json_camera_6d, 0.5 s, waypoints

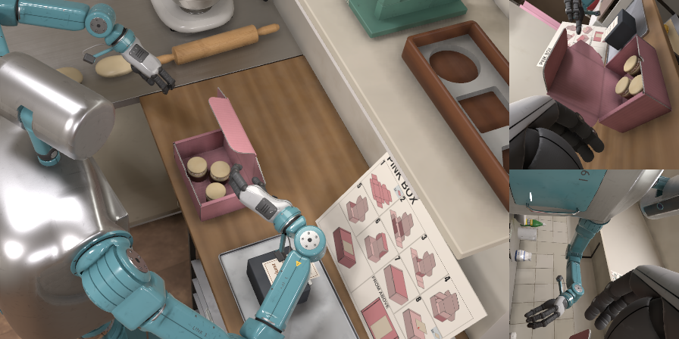R -17 18 1464, -23 -56 80, -78 -39 -49, 38, tips 15 22 125, 21 75 125, 4 75 126. L -251 -220 1686, 23 44 87, -81 -41 42, 36, tips 15 -21 124, 21 -72 125, 4 -72 125. Base. Camera 2353, 6 -55 -83
{"right": {"position": [-0.017, 0.018, 1.464], "rotation": [-0.585, 0.732, 0.349, -0.779, -0.387, -0.493], "gripper": 0.038, "thumb": [0.015, 0.022, 0.125], "index": [0.021, 0.075, 0.125], "middle": [0.004, 0.075, 0.126]}, "left": {"position": [-0.251, -0.220, 1.686], "rotation": [-0.540, 0.799, -0.265, -0.810, -0.407, 0.422], "gripper": 0.036, "thumb": [0.015, -0.021, 0.124], "index": [0.021, -0.072, 0.125], "middle": [0.004, -0.072, 0.125]}, "base": [0.000, 0.000, 0.000]}

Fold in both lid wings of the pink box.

{"right": {"position": [0.049, 0.043, 1.435], "rotation": [-0.026, 0.919, 0.394, -0.970, 0.072, -0.233], "gripper": 0.039, "thumb": [0.015, 0.020, 0.124], "index": [0.021, 0.074, 0.125], "middle": [0.004, 0.074, 0.126]}, "left": {"position": [-0.251, -0.220, 1.686], "rotation": [-0.540, 0.799, -0.265, -0.810, -0.407, 0.422], "gripper": 0.036, "thumb": [0.015, -0.021, 0.124], "index": [0.022, -0.073, 0.126], "middle": [0.004, -0.073, 0.125]}, "base": [0.000, 0.000, 0.000]}
